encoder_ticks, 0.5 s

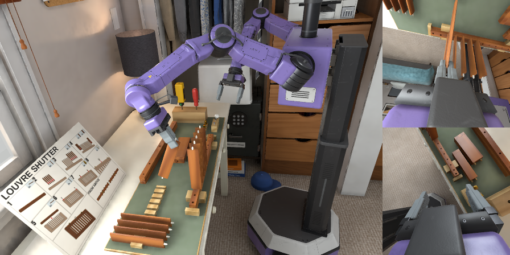R joints 114 28 61 124 -82 -29 20, 371 78 201, 7 64 -77, 99 -12 -1, 94. L joints 122 11 -51 68 55 -107 -6, 412 564 248, -45 -10 -89, 22 -97 -1, 7. Torso joints 765. Base. Camera 5 1208 746, 40 -77 -50, -91 -41 -9
3341,2364,2747,3460,1116,1714,2274,94,3435,2177,1468,2820,2672,830,1979,7,765,0,0,2048

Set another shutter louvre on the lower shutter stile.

3341,2364,2747,3460,1116,1714,2273,94,3402,2065,1612,2810,2777,562,2300,0,765,0,0,2048
